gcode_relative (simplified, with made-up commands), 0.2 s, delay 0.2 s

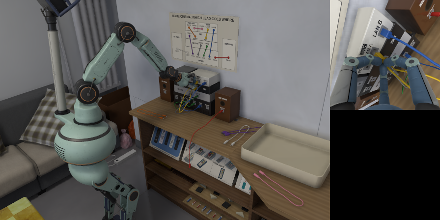R 623 -216 228, 82 -13 -56, -55 6 -83, 5, tips 0 -16 134, 7 1 135, -8 0 135. Base. Camera -704 -1300 923, 62 64 -45, 69 -72 -7

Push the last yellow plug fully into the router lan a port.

G91 G1 X0.3 Y-0.3 Z0.5 A3.1 B1.4 C0.7 S0.0
